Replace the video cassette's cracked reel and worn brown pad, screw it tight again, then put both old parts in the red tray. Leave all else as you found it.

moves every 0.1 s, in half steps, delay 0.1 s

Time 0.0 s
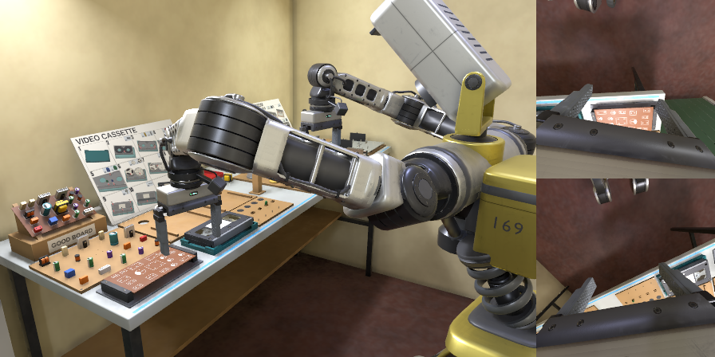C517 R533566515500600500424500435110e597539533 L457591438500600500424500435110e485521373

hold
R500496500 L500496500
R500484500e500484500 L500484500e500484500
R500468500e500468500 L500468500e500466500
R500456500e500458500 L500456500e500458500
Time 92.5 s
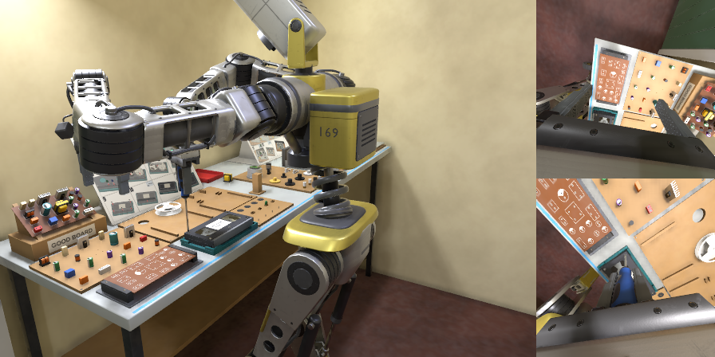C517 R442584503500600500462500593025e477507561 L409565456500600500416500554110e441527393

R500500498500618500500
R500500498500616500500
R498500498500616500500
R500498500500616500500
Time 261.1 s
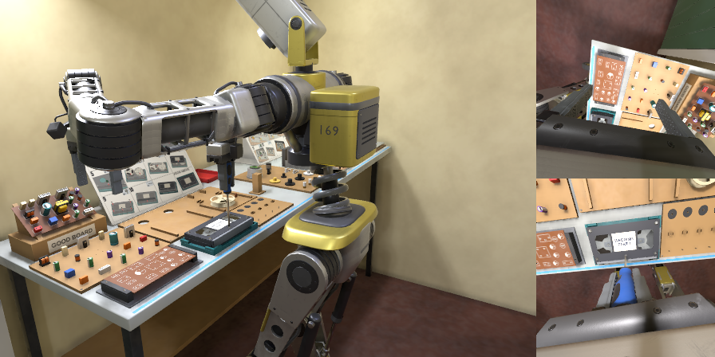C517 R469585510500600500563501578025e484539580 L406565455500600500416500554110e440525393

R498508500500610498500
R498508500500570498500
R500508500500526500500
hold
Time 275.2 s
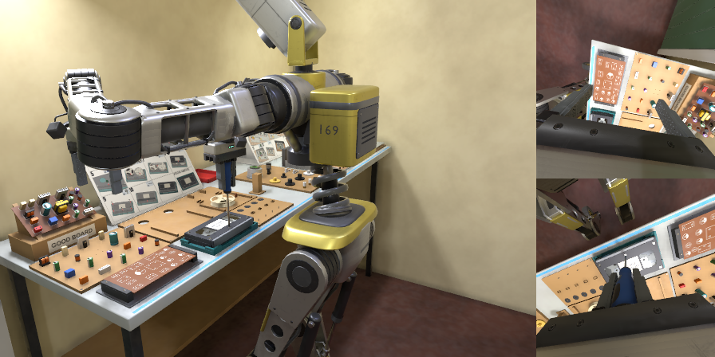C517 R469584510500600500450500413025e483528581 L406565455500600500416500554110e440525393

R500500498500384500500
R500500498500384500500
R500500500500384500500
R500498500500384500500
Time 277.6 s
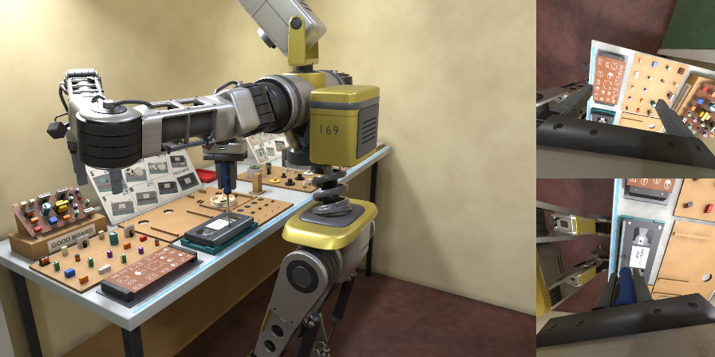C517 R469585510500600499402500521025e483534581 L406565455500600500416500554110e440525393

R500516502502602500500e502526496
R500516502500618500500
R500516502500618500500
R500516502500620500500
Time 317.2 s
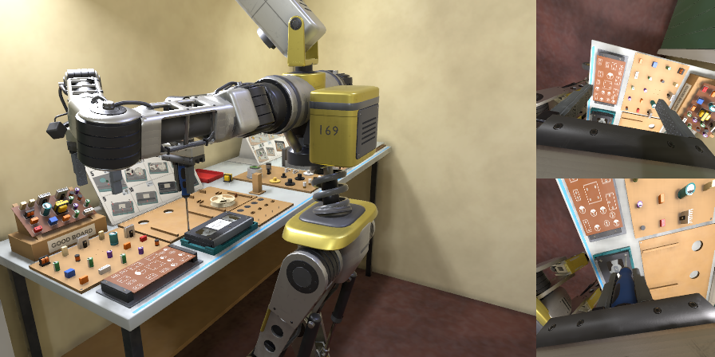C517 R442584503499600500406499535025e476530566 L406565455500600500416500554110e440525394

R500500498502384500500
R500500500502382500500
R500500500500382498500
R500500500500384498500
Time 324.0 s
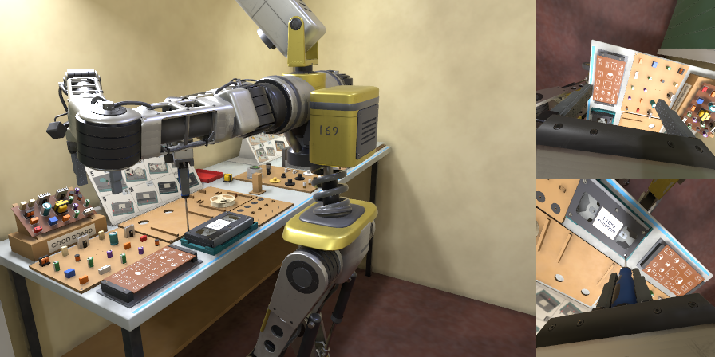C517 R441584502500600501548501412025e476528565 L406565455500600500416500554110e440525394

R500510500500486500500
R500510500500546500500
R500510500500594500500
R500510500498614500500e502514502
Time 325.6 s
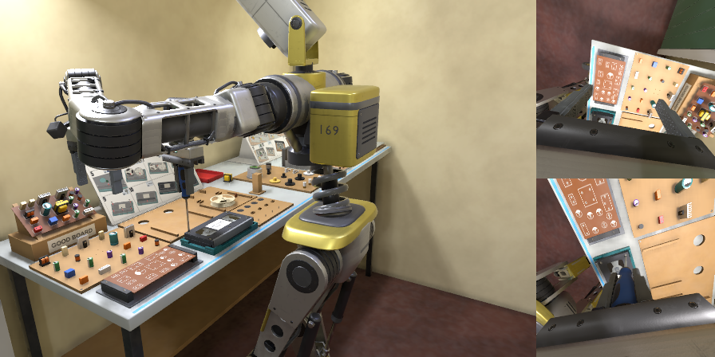C517 R442585503499600500436499577025e477534565 L406565455500600500416500554110e440525393

R498512500500620500500
R500512500500620502500
R500512500500620502500
R498512502498620500500
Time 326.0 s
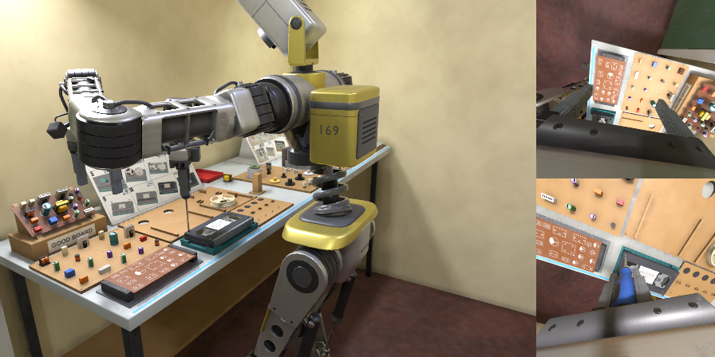C517 R442585502499600501520500598025e477536565 L406565455500600500416500554110e440525393

R498512500498618500500e504526497
R500512500500618500500e504524497
R500512500500620500500e500502500
R500512500500620500500e500502500
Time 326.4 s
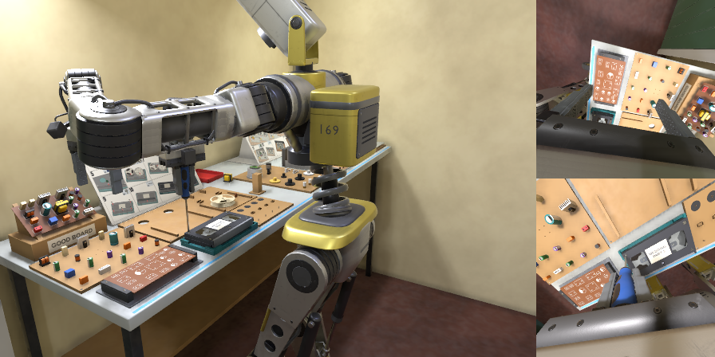C517 R442585502499600501589500545025e477538564 L406565455500600500416500555110e440525393

R500512500500612500500e502510500
R500512500500570500500
R500512500500526500500
hold
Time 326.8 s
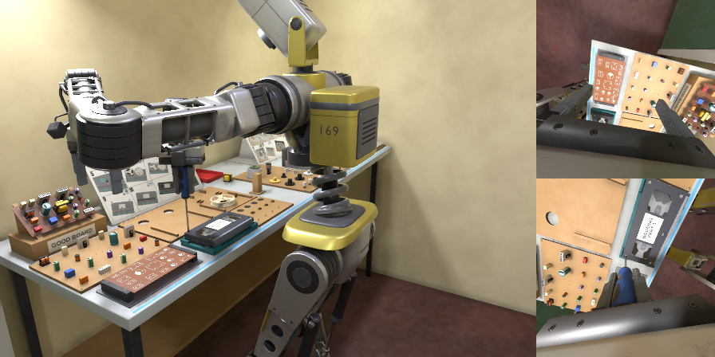C517 R441585502499600501600501494025e477539564 L406565455500600500416500554110e440525394

hold
R500504500
R500496500498494500500
R500496500498452500500
R500498500500406500500
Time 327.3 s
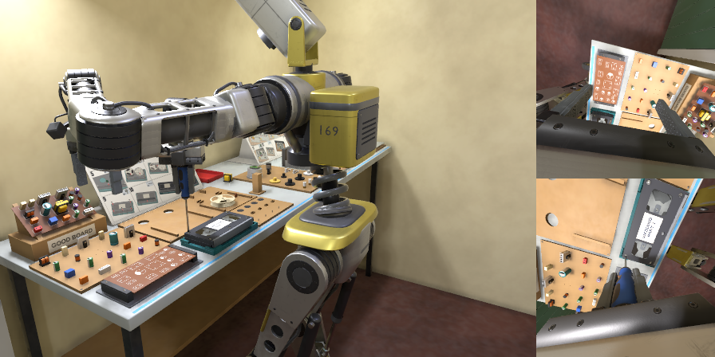C517 R441584502499600500600501501025e477538565 L406565455500600500416500554110e440525394

R500500500502388500500
R500500500502384500500
R502500500500382498500
R500500500500384498500
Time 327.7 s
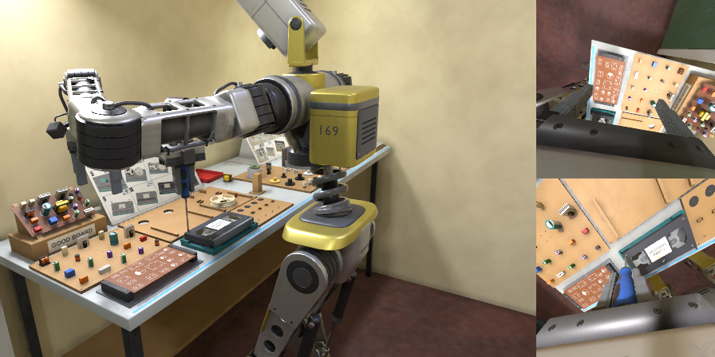C517 R442584502499600501565500576025e477535565 L406565455500600500416500554110e440525394

R500500500500384500500
R500500500500384500500
R500500502500384500500
R500500500500384500500
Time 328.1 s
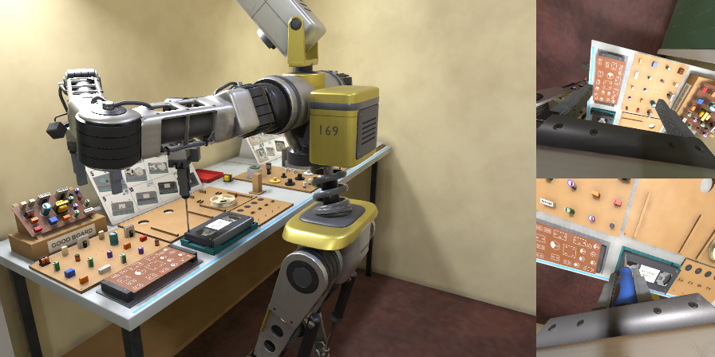C517 R442584502499600500481499598025e476532565 L406565455500600500416500555110e440525394

R500500500500382500500
R500498500500382500500e500500500
R500500502500384500500
R500500502502384500500
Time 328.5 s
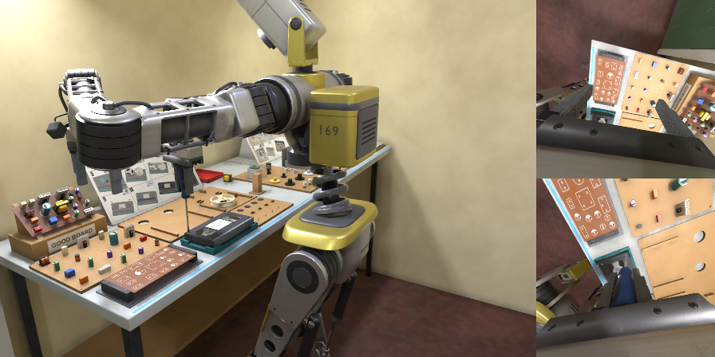C517 R442584502499600500411500546025e477531566 L406565455500600500416500554110e440525393

R500500502502384500500
R500500500500384498500
R500500500500384498500
R500500500500382500500
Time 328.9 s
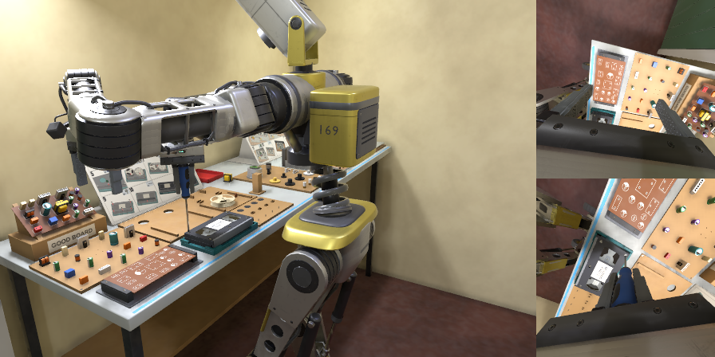C517 R442585503500600500408500460025e476529566 L406565455500600500416500554110e440525393

R500500500500382500500
R500500500502384500500
R500500500502384500500
R500498498500384498500
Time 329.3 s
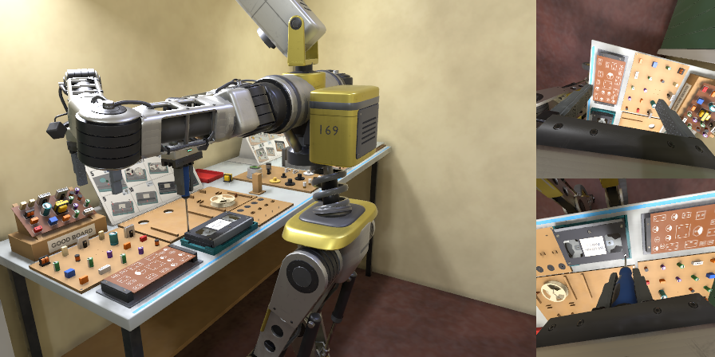C517 R441585503499600501474500403025e476528566 L406565455500600500416500554110e440525393

R500500498500384498500
R498502500500392500500
R498508500500432500500
R500512500500484500500
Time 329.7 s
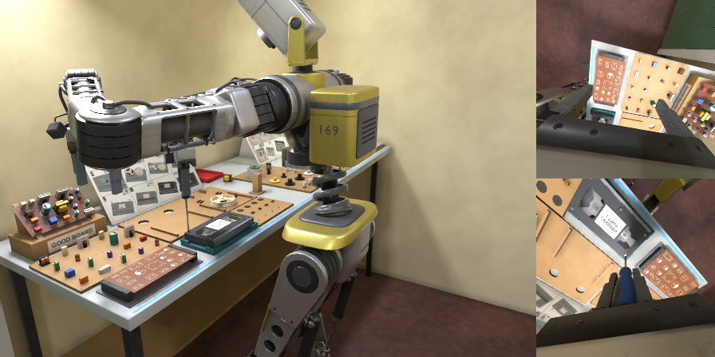C517 R441585502500600500553500415025e476527566 L406565455500600500416500554110e440525393

R500514500500546500500
R500514502500596500500e502516502
R500514502500616500500e502518502
R500514502500618500500e502514502
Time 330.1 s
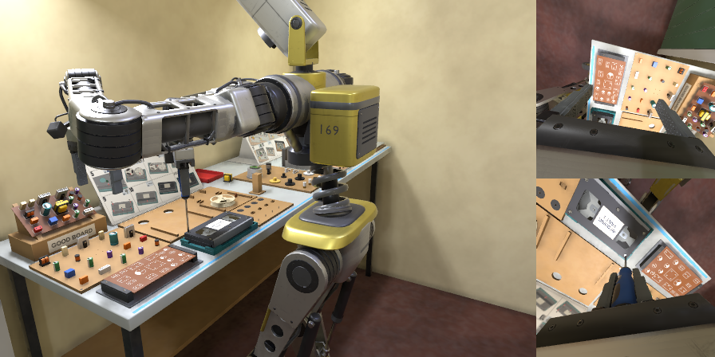C517 R441585502500600500523500403025e476528565 L406565455500600500416500555110e440525393

R500514502500620500500e502512502
R500514502500620500500e503514504
R502514502500620500500e503516504
R502514502500620500500
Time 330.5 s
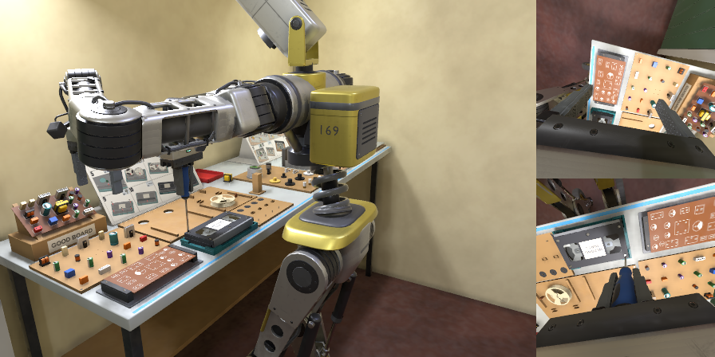C517 R441585503500600500430500428025e476530566 L406565455500600500416500554110e440524393

R502514502500620500500
R502514500500620500500
R500514500498618500500
R500514500498618500500
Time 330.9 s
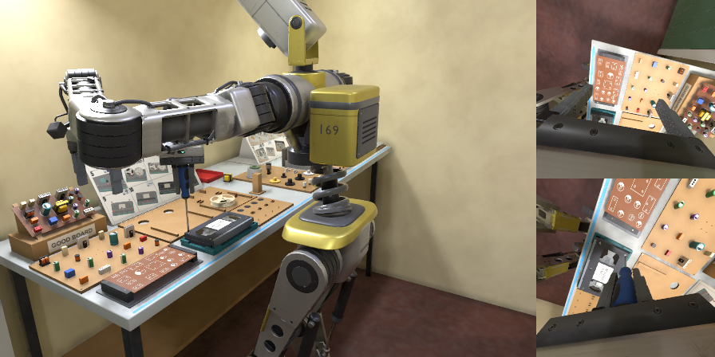C517 R442585503499600501401499510025e476531565 L406565455500600500416500555110e440524393

R500514500498620500500
R500512498498620500500e504522502
R500512498498620500500e502524498
R500512498500620502500
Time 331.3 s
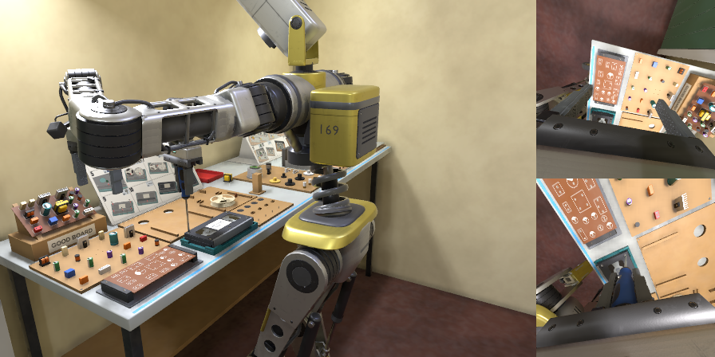C517 R442585503500600501446499584025e477534565 L406565455500600500416500554110e440525393

R500512498498620502500
R500512500498620502500
R498514500498620502500
R498514500498618500500
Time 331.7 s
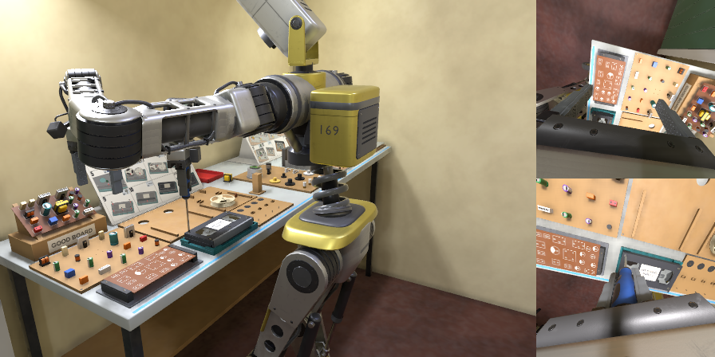C517 R442585502499600501532499595025e477536565 L406565455500600500416500554110e440525393

R498514500498618500500
R498512500500620502500e504528497
R498512500500620502500
R498512500500612502500
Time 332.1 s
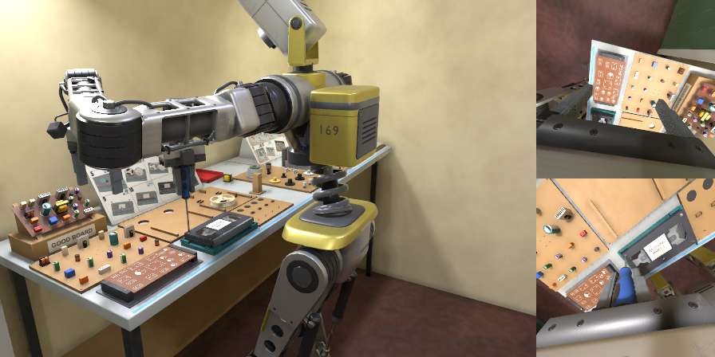C517 R442585502500600501594500535025e477540564 L406565455500600500416500555110e440525393

R498512500500570500500
R500512502500526500500
R500512502
hold
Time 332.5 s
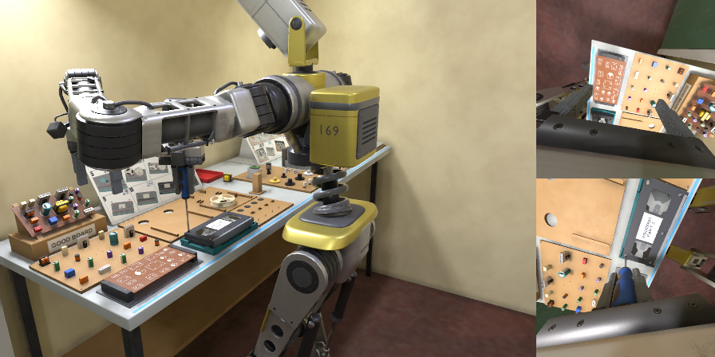C517 R442585502500600501600500494025e478541564 L406565455500600500416500554110e440525393

hold
R500504500
R500498500500494500500
R500496502500452500500
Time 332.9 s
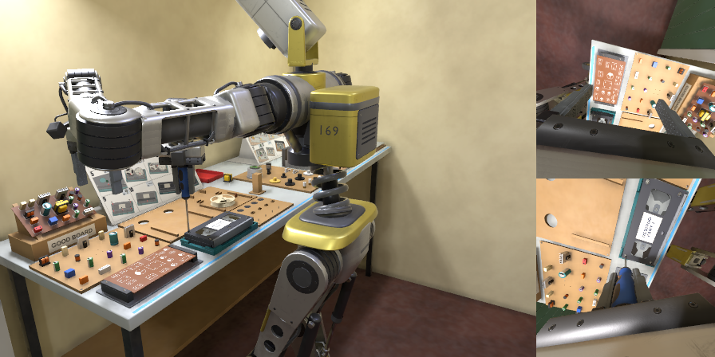C517 R442585502500600501600500494025e478541564 L406565455500600500416500554110e440525394

R500498500500408500500
R500500500500388500500
R498500500500384500500
R500500500500384500500
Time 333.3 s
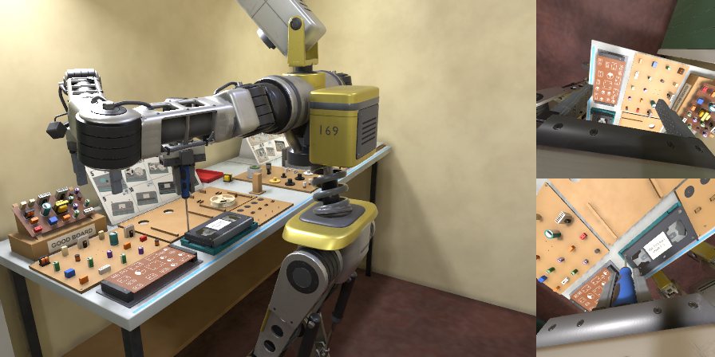C517 R441585502499600500573500568025e477537565 L406565455500600500416500554110e440525394

R500500500500384500500
R500500500500382500500
R500498500500384500500
R502500500502384500500
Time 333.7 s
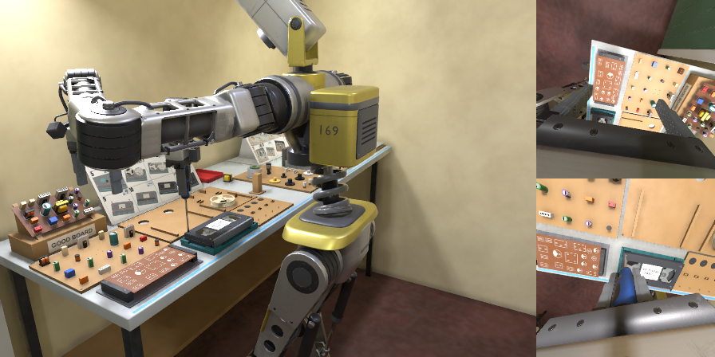C517 R442585502499600500493500600025e477534565 L406565455500600500416500555110e440525394

R502500500502384500500e500496500
R500500500500384500500
R500500502500382498500
R498500502500382498500
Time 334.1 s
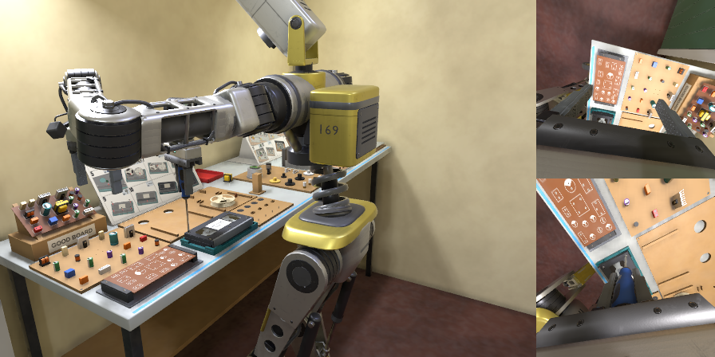C517 R442585503499600500418499557025e477533566 L406565455500600500416500555110e440525393

R498500500500384500500
R500500500500384500500
R500498500500384500500
R500500500500384500500
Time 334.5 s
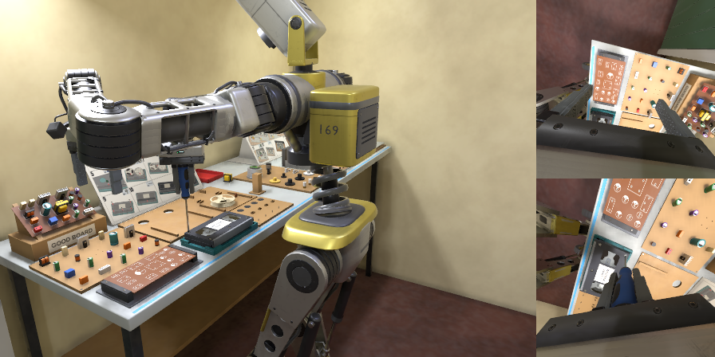C517 R441585503499600500404499471025e476530566 L406565455500600500416500554110e440525393

R500500500502384500500
R500500500502382500500
R500500500500382498500
R498500500500384498500e498502496
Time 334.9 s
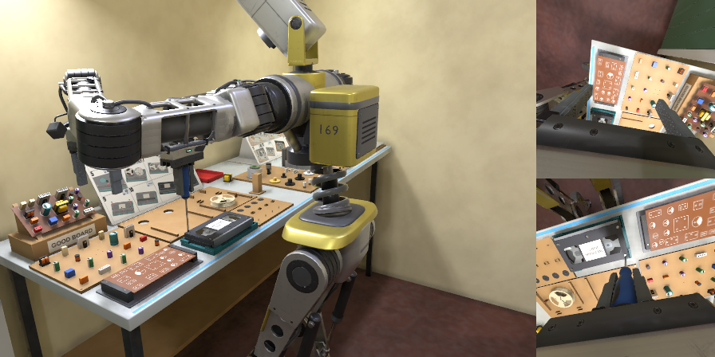C517 R441585503500600500463500407025e476529566 L406565455500600500416500554110e440525393

R498500500500384500500
R500500500500384500500
R502500500502392500500
R500510500502432500500
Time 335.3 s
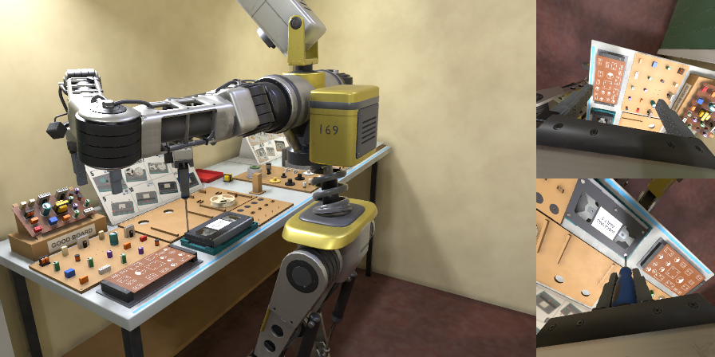C517 R441585503500600501547501412025e476528566 L406565455500600500416500554110e440525393

R500518500500484500500
R500520500500546500500
R500520502500596500500
R500520502498616500500
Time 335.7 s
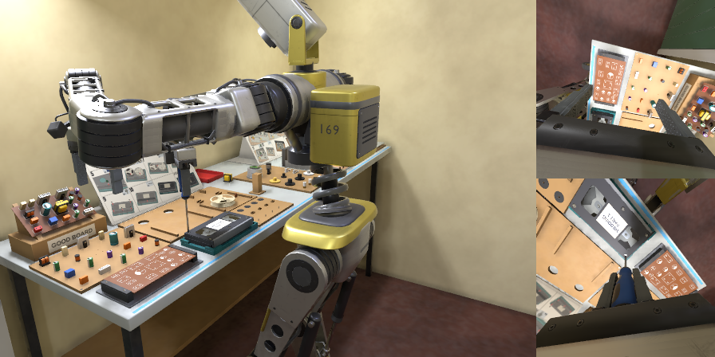C517 R441585502500600501523501403025e476528565 L406565455500600500416500554110e440524393

R500520502498620502500
R500520500500620502500e502524500
R500520502498618500500
R500520502498618500500
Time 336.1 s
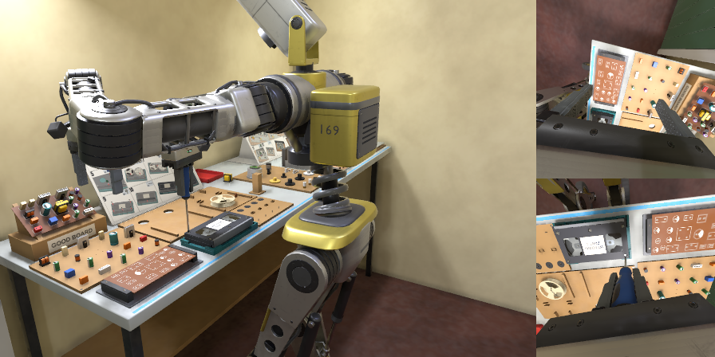C517 R441585503500600501438500421025e476531565 L406565455500600500416500554110e440525393

R500520502498620500500
R500520500500620500500
R500520500500620502500
R500520502500620502500
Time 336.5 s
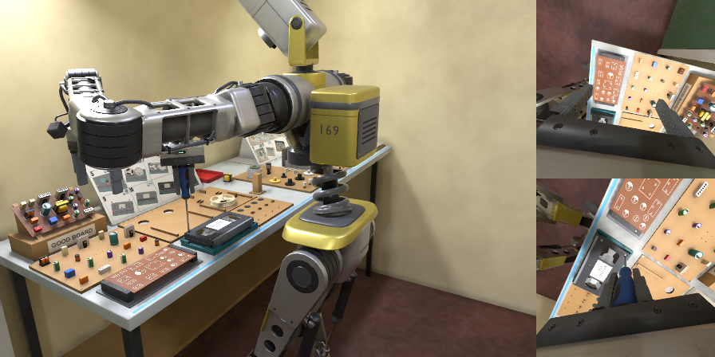C517 R442585503499600501400499499025e476532565 L406565455500600500416500554110e440525393

R500520502498612500500
R498520502498570500500
R500520502500526500500
hold
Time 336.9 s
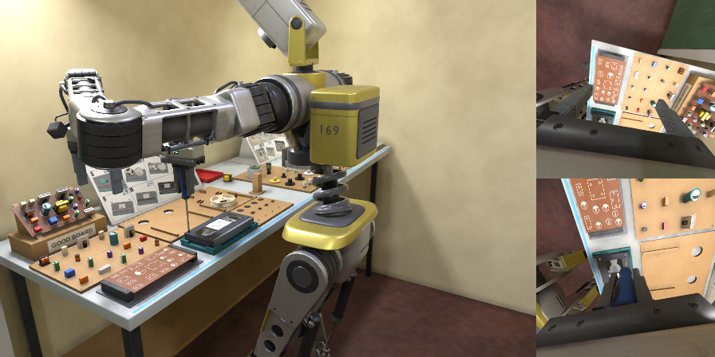C517 R442585503500600500413500550025e477533565 L406565455500600500416500554110e440525393

hold
R500520502500552500500
R498520502500602500500e504524500
R498520502500618500500e504530498
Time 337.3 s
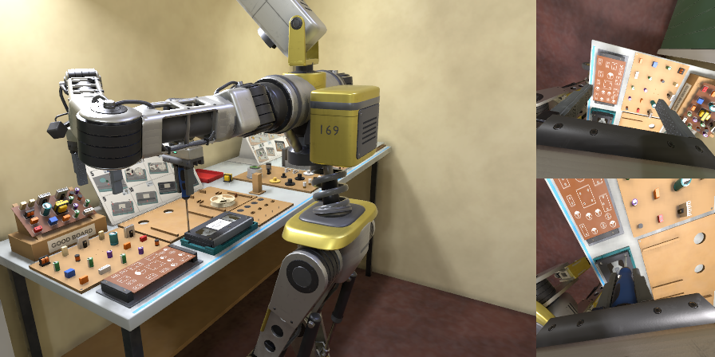C517 R442585503500600500437499578025e477534565 L406565455500600500416500554110e440525393

R500520502500620502500
R500520500500620502500
R500520502500620500500
R500520500500620500500
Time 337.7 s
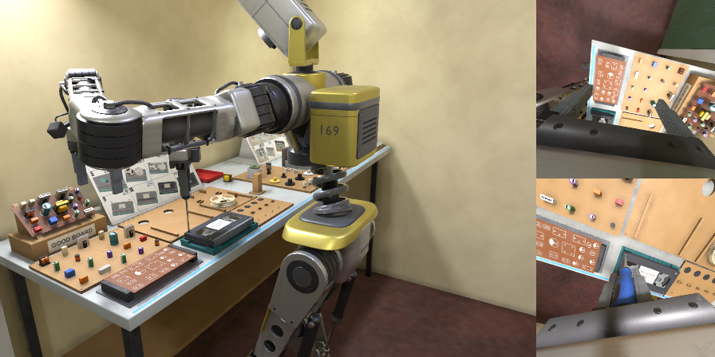C517 R442585502499600500522500598025e477538565 L406565455500600500416500554110e440525393

R500520500500614500500
R498500500500486500500
hold
hold
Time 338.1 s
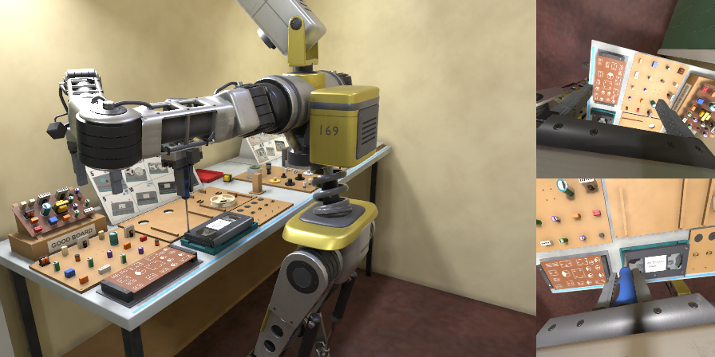C517 R441585502499600501537500593025e477538565 L406565455500600500416500555110e440525393

hold
hold
R500512500
R500520500500508500500
R500522498500546500500
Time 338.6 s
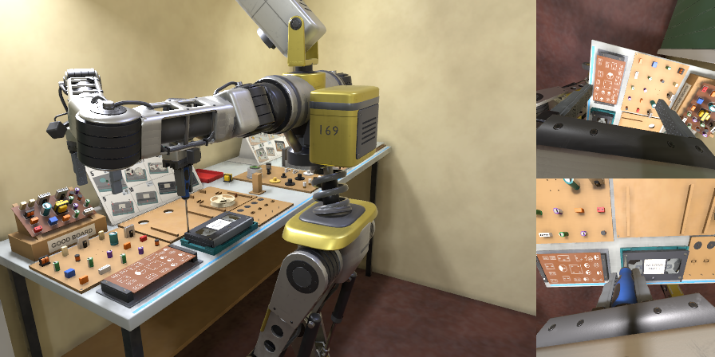C517 R442585502499600501538500593025e477538564 L406565455500600500416500555110e440525394

R500524500498588500500
R500524500498606500500
R498522500498604500500
R498522500498566498500
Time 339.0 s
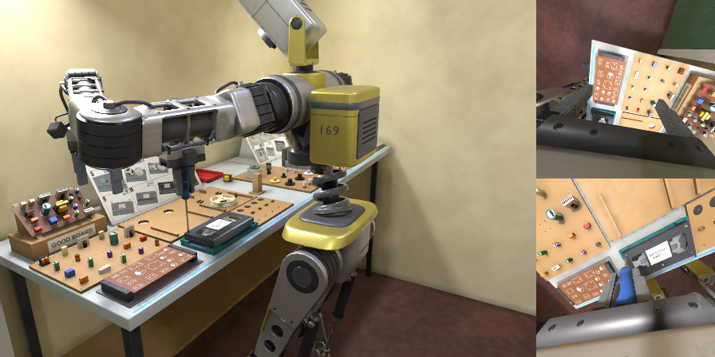C517 R442585502498600501585501552025e477540564 L406565455500600500416500555110e440525393

hold
hold
hold
R500518500500486500500
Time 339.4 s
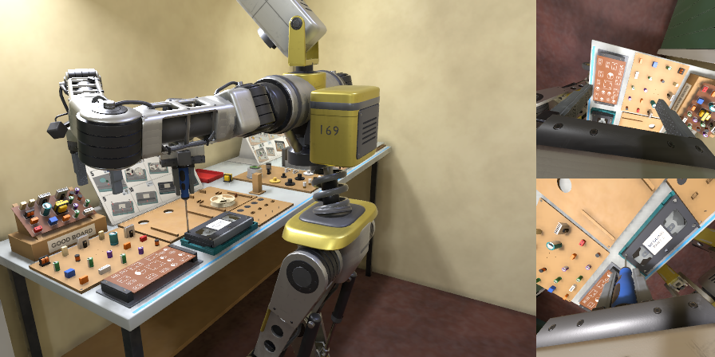C517 R441585502499600501593501536025e477540563 L406565455500600500416500554110e440525393

R500510500500474500500
R500504502500480498500
R500498502
hold
